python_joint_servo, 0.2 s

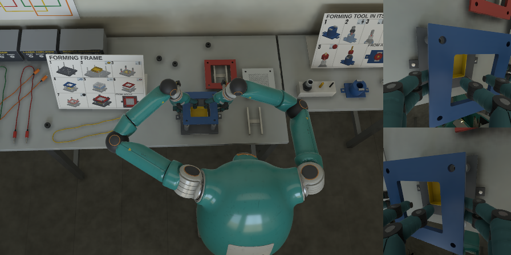R joints 92 24 -48 96 -100 92 -7, 434 116 124, -1 37 -93, 2 -93 -37, 40, tips 0 -29 146, 12 28 147, -12 28 147. L joints 68 80 -35 115 -73 84 -39, 432 225 122, -1 -37 -93, 1 -93 37, 40, tips 0 29 145, 12 -28 147, -12 -28 147. Torso joints 440. Base. Camera -237 294 1784, 33 -5 -94, -2 -100 4
right.servo_j([1.606, 0.413, -0.838, 1.669, -1.752, 1.609, -0.114])
right.gripper.move(0.040)
right.move_thumb(0.000, -0.029, 0.146)
right.move_index(0.012, 0.028, 0.147)
right.move_middle(-0.012, 0.028, 0.147)
left.servo_j([1.182, 1.401, -0.615, 2.001, -1.276, 1.465, -0.674])
left.gripper.move(0.040)
left.move_thumb(0.000, 0.029, 0.145)
left.move_index(0.012, -0.028, 0.147)
left.move_middle(-0.012, -0.028, 0.147)
torso.move(0.440)
base.move(0.000, 0.000, 0.000)

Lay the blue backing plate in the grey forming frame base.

right.servo_j([1.604, 0.413, -0.840, 1.672, -1.754, 1.607, -0.114])
right.gripper.move(0.038)
right.move_index(0.012, 0.026, 0.147)
right.move_middle(-0.012, 0.026, 0.147)
left.servo_j([1.183, 1.400, -0.617, 2.001, -1.279, 1.466, -0.672])
left.gripper.move(0.038)
left.move_index(0.012, -0.027, 0.146)
left.move_middle(-0.012, -0.026, 0.146)
